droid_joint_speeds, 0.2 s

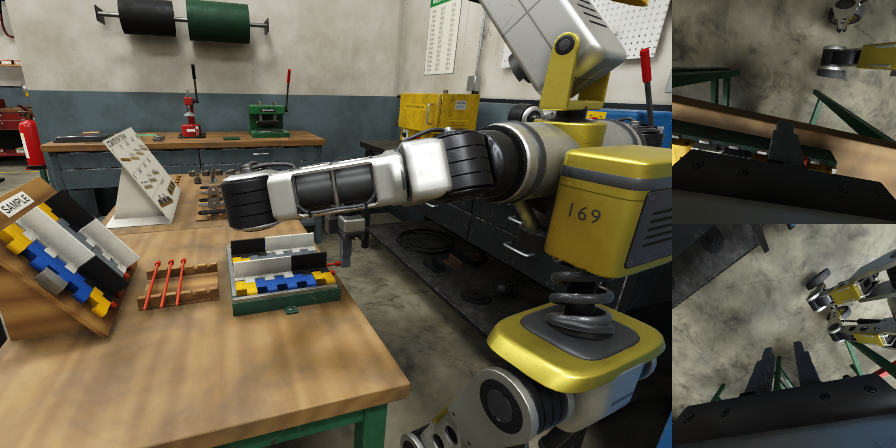R joints 85 64 -72 138 -81 101 9, 291 -215 153, 0 0 -100, -91 41 0, 28. L joints 64 67 -75 129 77 -89 -38, 332 250 41, 0 0 -100, -99 13 0, 0. Torso joints 407. Base. Camera -355 612 412, 85 -41 -34, -43 -90 2

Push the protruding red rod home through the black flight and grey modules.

[0.00, 0.00, 0.00, 0.00, 0.00, 0.00, 0.00, 0.75, 0.00, 0.08, 0.02, -0.01, 0.03, 0.02, -0.09, 1.00, 0.000, 0.000, 0.000, 0.00]
